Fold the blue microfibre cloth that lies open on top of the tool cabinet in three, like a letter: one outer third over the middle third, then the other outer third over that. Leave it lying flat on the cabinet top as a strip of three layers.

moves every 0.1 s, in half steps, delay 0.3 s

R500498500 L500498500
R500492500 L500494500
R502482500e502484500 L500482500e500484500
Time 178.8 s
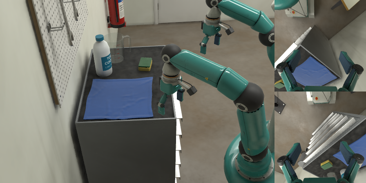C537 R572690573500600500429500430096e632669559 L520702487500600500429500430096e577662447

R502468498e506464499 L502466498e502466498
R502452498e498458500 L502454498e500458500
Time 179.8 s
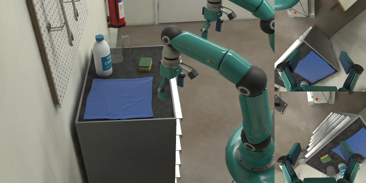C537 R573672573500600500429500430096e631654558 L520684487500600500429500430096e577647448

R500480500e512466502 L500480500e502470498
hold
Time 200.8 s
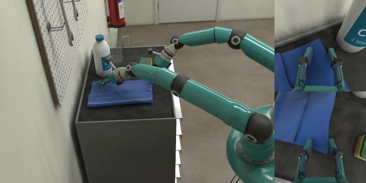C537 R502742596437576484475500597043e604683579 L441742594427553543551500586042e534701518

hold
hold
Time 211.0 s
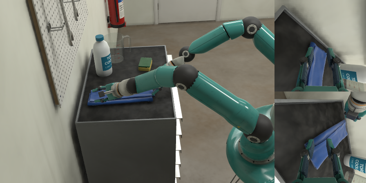C537 R503727552428567483431432526033e612658561 L440728546421547539483422560041e534664482

R567448489 L560444468
R560454492 L555452473
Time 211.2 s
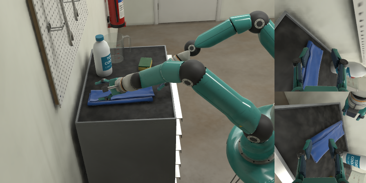C537 R510719552427567483431432526051e619652561 L446719543421547539483422560060e539657478

R546464494 L542462479
R524480495 L519478488
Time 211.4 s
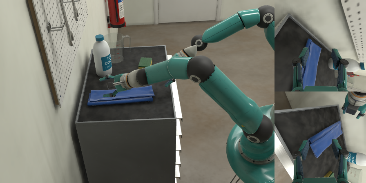C537 R517712551427567483431432526061e626647561 L452713540421547539483422560060e545651474

hold
R498498500 L500500502
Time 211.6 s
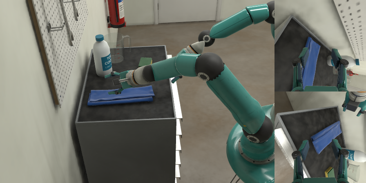C537 R524707550427567483432432526061e633643560 L459707537421547539483422560060e550646469

hold
hold
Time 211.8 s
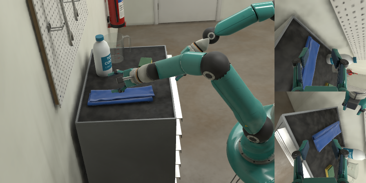C537 R527705550427567483432432526061e637641560 L461705535421547539483422560060e553645467

hold
L500498498
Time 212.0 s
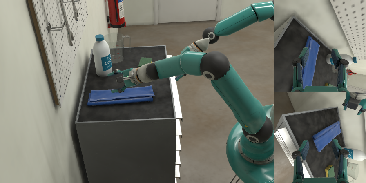C537 R527705550428567483431432526061e637641560 L461705535421547539483422560060e553645467

hold
hold
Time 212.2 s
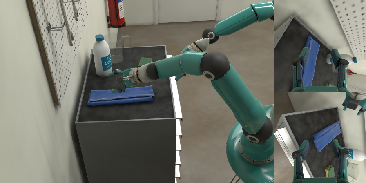C537 R527705550428567483431432526061e637641560 L461705535421547539483422560060e553645467

hold
hold
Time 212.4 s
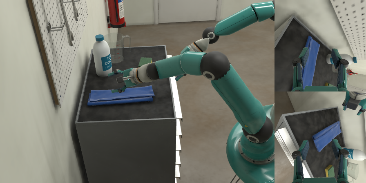C537 R527705550428567483431432526061e636641560 L461705535421547539483422560060e553645467

hold
hold
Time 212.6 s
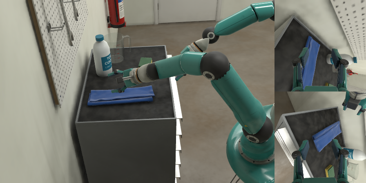C537 R527705550428567483431432526061e636641560 L461705535421547539483422560060e553645467

hold
hold
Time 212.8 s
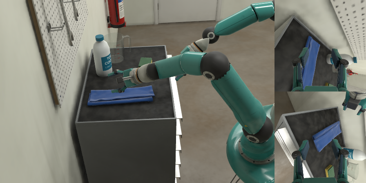C537 R527705550428567483431432526061e636641560 L461705535421547539483422560060e553645467

hold
hold
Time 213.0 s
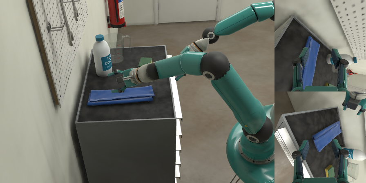C537 R527705550428567483431432526061e636641560 L461705535421547539483422560060e553645467

hold
hold
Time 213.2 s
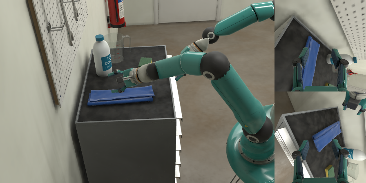C537 R527705550428567483431432526061e636641560 L461705535421547539483422560060e553645467

done
